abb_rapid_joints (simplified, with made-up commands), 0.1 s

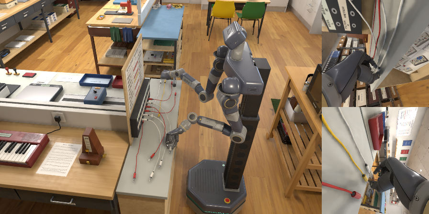R joints 15 18 26 85 -5 -41 -56, 506 -548 47, 9 -70 -71, 99 1 12, 13, tips 15 27 124, 16 67 125, 6 44 74, -10 40 66, -21 39 59. L joints 13 -18 -31 109 -65 -63 17, 389 250 15, 8 71 -70, -99 -1 -12, 3, tips 15 -34 123, 16 -62 124, 7 -43 73, -10 -40 65, -21 -39 59. Torso joints 663. Base. Camera 316 1390 1222, 9 -79 -61, -99 -11 -1
T_ROB_R: MoveAbsJ [14.6,17.9,26.4,85.2,-5.5,-40.7,-56.1], v10, fine, tool0;
T_ROB_R: g_MoveTo 13.2;
T_ROB_R: Set_thumb [15.2,27.0,123.9];
T_ROB_R: Set_index [15.6,66.7,125.0];
T_ROB_R: Set_middle [6.4,43.7,74.1];
T_ROB_R: Set_ring [-9.6,40.2,65.7];
T_ROB_R: Set_little [-21.0,39.4,59.5];
T_ROB_L: MoveAbsJ [12.7,-18.4,-31.0,108.6,-64.8,-63.4,16.9], v10, fine, tool0;
T_ROB_L: g_MoveTo 3.5;
T_ROB_L: Set_thumb [15.2,-34.2,123.2];
T_ROB_L: Set_index [15.6,-61.9,124.3];
T_ROB_L: Set_middle [6.6,-43.4,72.9];
T_ROB_L: Set_ring [-10.0,-40.2,65.0];
T_ROB_L: Set_little [-21.4,-39.0,58.9];
Set_torso [663.5];
Set_base [0.0,0.0,0.0];

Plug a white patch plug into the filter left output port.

T_ROB_R: MoveAbsJ [14.5,17.9,26.4,85.1,-5.6,-40.6,-56.0], v10, fine, tool0;
T_ROB_R: g_MoveTo 12.5;
T_ROB_R: Set_thumb [15.0,27.0,123.9];
T_ROB_R: Set_index [15.5,66.2,124.9];
T_ROB_R: Set_middle [6.4,43.8,74.3];
T_ROB_R: Set_ring [-9.7,40.1,65.1];
T_ROB_R: Set_little [-20.7,39.3,59.5];
T_ROB_L: MoveAbsJ [12.9,-18.6,-30.6,107.7,-64.6,-62.4,17.6], v40, fine, tool0;
T_ROB_L: g_MoveTo 9.4;
T_ROB_L: Set_thumb [15.2,-29.1,124.6];
T_ROB_L: Set_index [15.6,-64.7,125.3];
T_ROB_L: Set_middle [6.5,-43.3,74.7];
T_ROB_L: Set_ring [-9.9,-40.2,65.9];
T_ROB_L: Set_little [-21.5,-39.0,59.6];
Set_base [-0.1,0.0,0.0];
